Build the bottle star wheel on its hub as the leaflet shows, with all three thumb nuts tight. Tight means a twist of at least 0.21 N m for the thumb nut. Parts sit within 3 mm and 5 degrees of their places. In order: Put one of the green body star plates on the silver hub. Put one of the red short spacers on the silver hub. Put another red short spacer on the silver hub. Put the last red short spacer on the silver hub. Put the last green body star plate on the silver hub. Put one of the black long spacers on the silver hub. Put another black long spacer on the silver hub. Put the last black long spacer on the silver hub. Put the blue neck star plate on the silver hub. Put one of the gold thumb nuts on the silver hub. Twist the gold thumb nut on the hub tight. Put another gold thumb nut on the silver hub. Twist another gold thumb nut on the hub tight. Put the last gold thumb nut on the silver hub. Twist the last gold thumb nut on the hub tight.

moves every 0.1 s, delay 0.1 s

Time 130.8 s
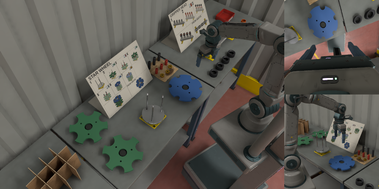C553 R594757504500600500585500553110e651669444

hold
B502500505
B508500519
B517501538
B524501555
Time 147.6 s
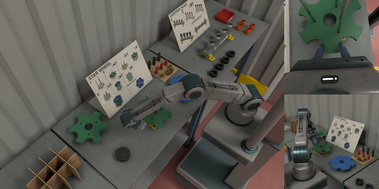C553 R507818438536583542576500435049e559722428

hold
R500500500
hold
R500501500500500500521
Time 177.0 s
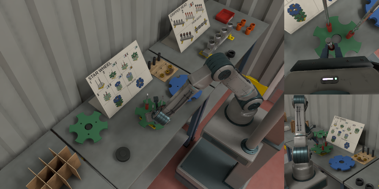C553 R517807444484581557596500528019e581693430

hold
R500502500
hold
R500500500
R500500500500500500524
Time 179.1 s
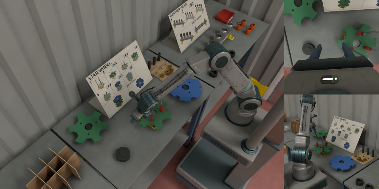C553 R490788430473595517552499585069e579692448

R451524508502467507500
R452527510503468511500
R451532512502469514500
R452536511501472515500
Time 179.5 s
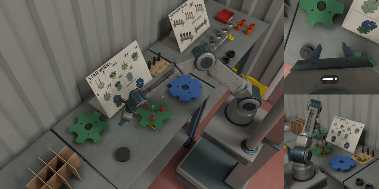C553 R470799434456590504509500600069e569704457

R460535509500480512500
R471529505500488508500
R484517502500494505500
hold
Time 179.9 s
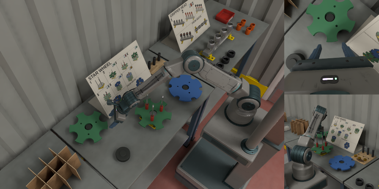C553 R457810436446584494489500599069e562717463

hold
hold
hold
hold
R492509499
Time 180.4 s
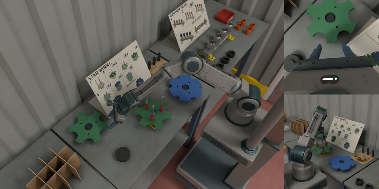C553 R457810436445583494488500599069e562717463

R483518499
R480523499
R483520500
R486516499500500500500
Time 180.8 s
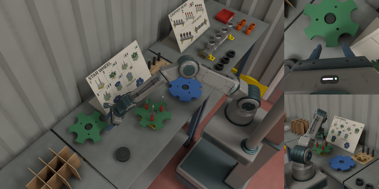C553 R451817436446584494488500599069e556727462

R488514499
R492508499
hold
R500499500
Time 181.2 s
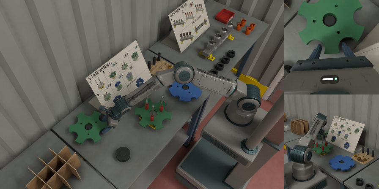C553 R446822436446584494488500599069e554733461

hold
R500500500500500500460
R500499500500500500460
R500499500500500500460
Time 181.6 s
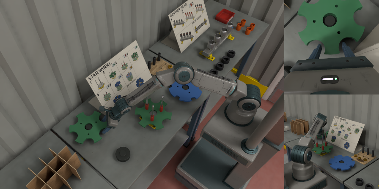C553 R447822436446584494488500599050e554733461

R500499500500500500490
R500499500500500500490
R500500500500500500490
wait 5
R500485500
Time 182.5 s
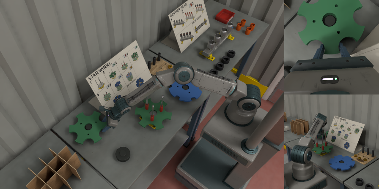C553 R446822436446584493488500599049e554733461

R501469500500499500500
R502452501500494501500
R507447502500488501500
R513446504500482501500e519480536
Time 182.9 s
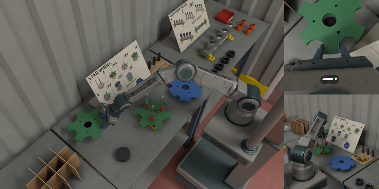C553 R447809436447584491483500598049e558726466

R519450505499477501500e521485542
R524457508499475501500e521490543
R526463509499475501500
R528469509500475501500
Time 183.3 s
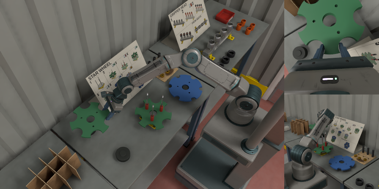C553 R456790438453584474452500588049e566721482

R530473510499475501500
R531477511499475501500
R532480512499475500500
R533483513499475500500
